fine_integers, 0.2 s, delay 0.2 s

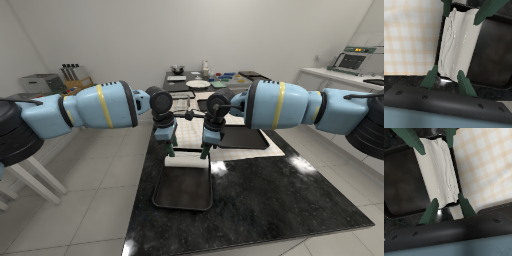R 565 -44 52, 4 19 -98, 100 -9 3, 47. L 577 75 50, 0 -14 -99, -100 9 -2, 47. Base. Head 0 35. Camera 209 0 408, 82 0 -57, 0 -100 0
56477,-4406,5177,-22286,-20366,-2476,4717,57668,7468,4950,20524,-22509,1601,4710,0,0,0,16,6118

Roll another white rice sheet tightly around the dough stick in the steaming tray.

54586,-3802,5687,-21843,-20174,-3761,4717,55671,7126,5556,20424,-22435,2342,4710,-22,-2,0,24,6121
